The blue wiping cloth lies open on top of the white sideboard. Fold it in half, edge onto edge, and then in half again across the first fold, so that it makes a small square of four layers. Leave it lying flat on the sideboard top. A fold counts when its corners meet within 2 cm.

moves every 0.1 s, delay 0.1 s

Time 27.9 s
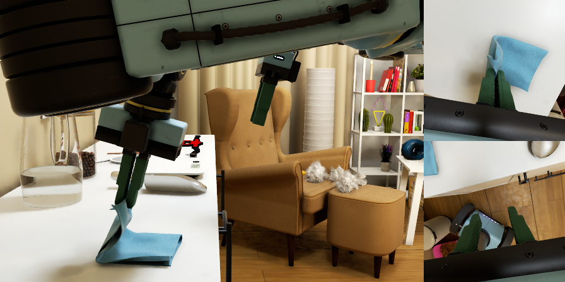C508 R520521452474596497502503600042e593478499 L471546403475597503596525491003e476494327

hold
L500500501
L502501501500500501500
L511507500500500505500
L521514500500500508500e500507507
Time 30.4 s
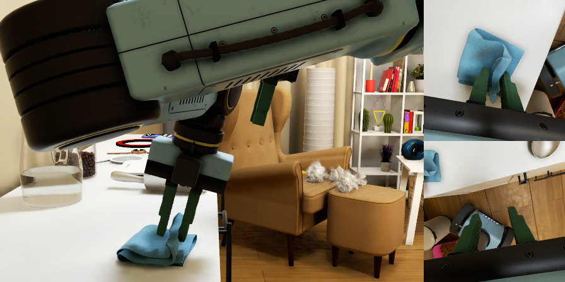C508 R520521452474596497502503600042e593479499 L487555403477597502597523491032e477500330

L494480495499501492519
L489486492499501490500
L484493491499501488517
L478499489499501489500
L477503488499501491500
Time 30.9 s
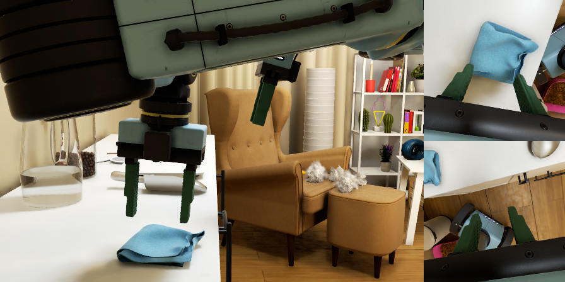C508 R520521452474596497502503600042e593479499 L481549400494600501599506489064e477495325

L485504492
L495502497500500499500
hold
hold
L509500512500505500500
L517502525500510500496
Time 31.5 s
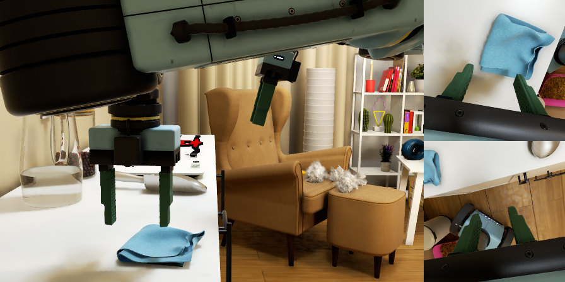C508 R520521452474596497502503600042e593479499 L476550397500600500599500488064e477495324

L519505528500513500500
L515509522500514500500
L510517517500511500500
L505525513500506500500
L501525508e501508508
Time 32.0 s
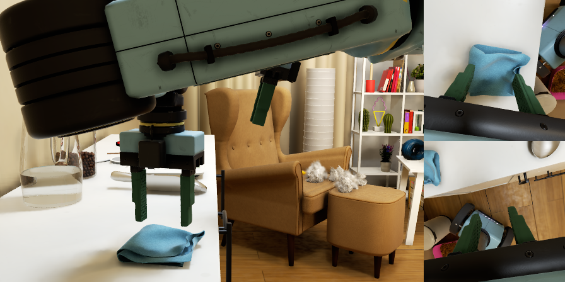C508 R520521452474596497502503600042e593478499 L484555409500600500595500468060e476499334

L498520503e501504503
L498511500500500501497
L499505500500500500508
L499505500500500500490
hold
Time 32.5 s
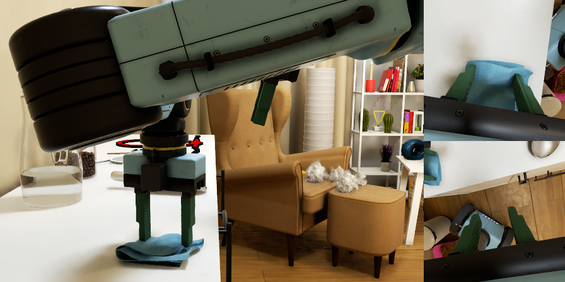C508 R521521452474596497502503600042e593478499 L484562411501600500594499466058e476502336

hold
L500505499500500501509
hold
hold
hold
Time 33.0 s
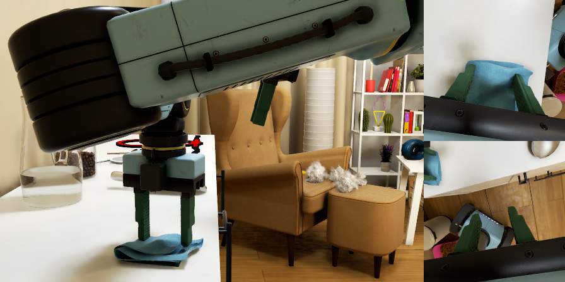C508 R520521452474596497502503600042e593478499 L484562411500600500594500465058e476502336

hold
L500492497
L499479493500499500500
L497472485500494500500
L496475475500489500503
L494486469500488500500
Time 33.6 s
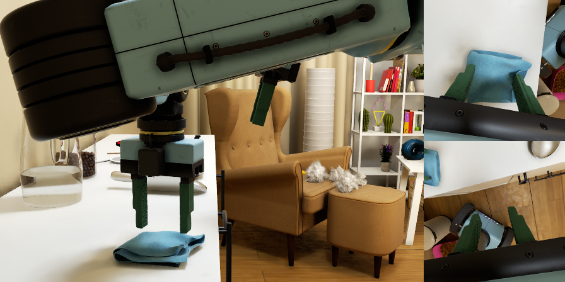C508 R520521452474596497502503600042e593478499 L483555408501600500595499469059e476498333

L493497467500490500500
L496501479500494500500
L499501493
L500500500
hold
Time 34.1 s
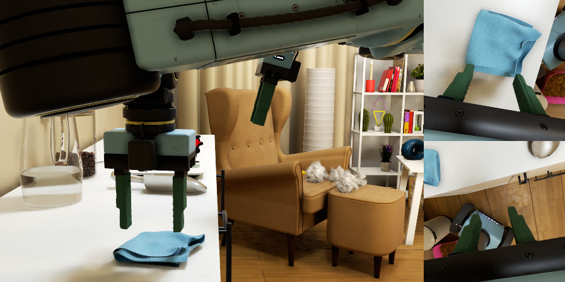C508 R520521452474596497502503600042e593478499 L481552396500600501599500483062e479494320

L500500500500500500479
L499502500500499499500
L499504500499498498463
L499506499499498498500
L499507499500498498479
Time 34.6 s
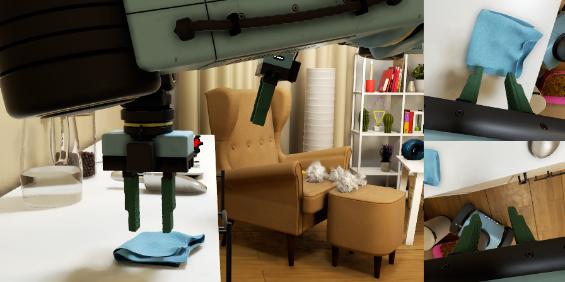C508 R520521452474596497502503600042e593478499 L481553396502600500599498485021e478494321

L500510499500497498500
L500514500500497498500
L500519500
L500521500500500499500
L503515500
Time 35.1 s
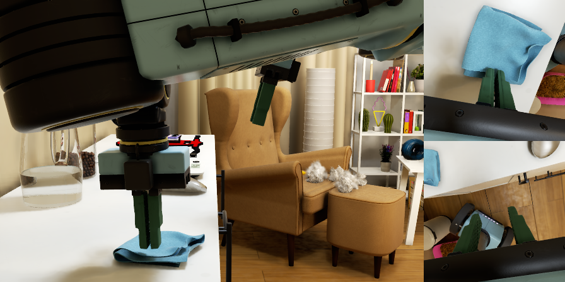C508 R520521452474596497502503600042e593478499 L481559395505600500599495488004e479496321

L505505500500500500513
L507504499
L507504499500500500519
L506505499500500502500
L503506499500500505500
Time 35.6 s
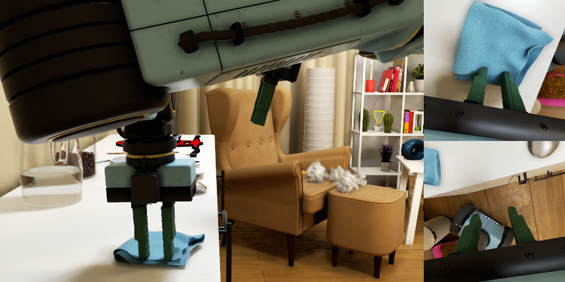C508 R520521452474596497502503600042e593478499 L483562395505600500599495488029e479498321

hold
hold
hold
L501487499500500500503
L501469499500500500525
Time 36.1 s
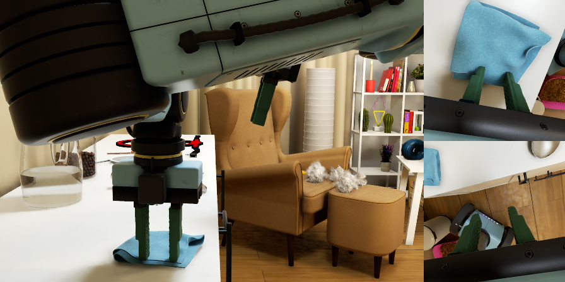C508 R520521452474596497502503600042e593478499 L483562395500600501599500488030e479498321

L499463501
R500500500 L498469501500500500532
L497475502
L497478502500500499531
L496477502
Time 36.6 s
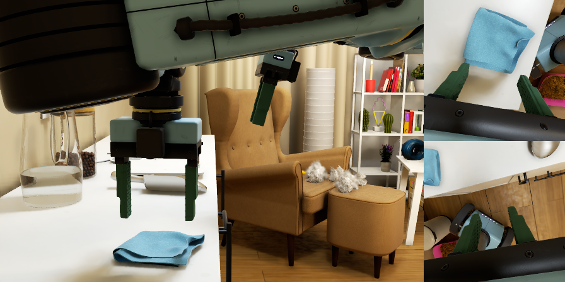C508 R520521452474596497502503600042e593478499 L483545396500600501599500488085e478492321

L495477503e497490504
L497486502
L499495501
hold
L500500500
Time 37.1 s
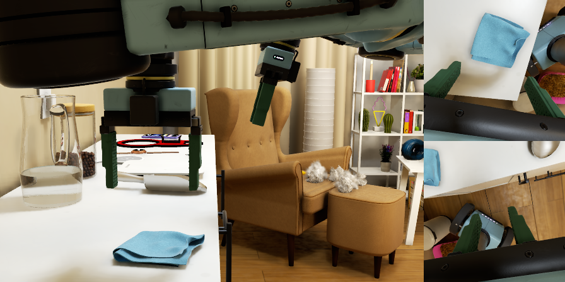C508 R520521452474596497502503600042e593478499 L481538397501600501599499488100e477490322

hold
hold
hold
hold
hold
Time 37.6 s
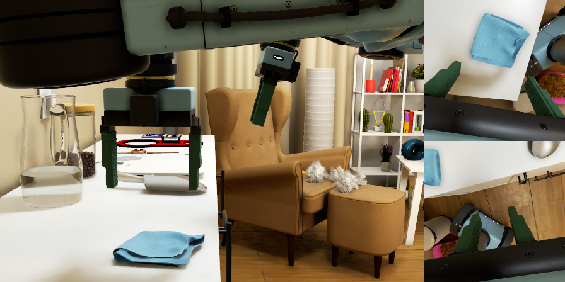C508 R520521452474596497502503600042e593478499 L481538397501600501599499488100e477490322

hold
hold
hold
hold
hold
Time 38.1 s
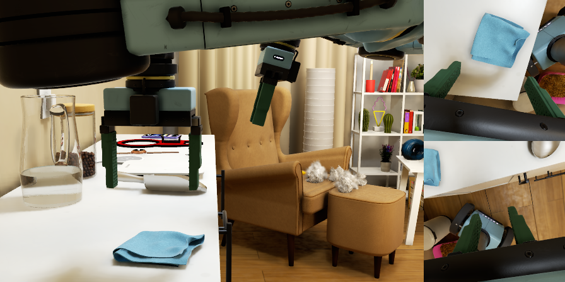C508 R520521452474596497502503600042e593478499 L481538397501600501599499488100e477490322

done
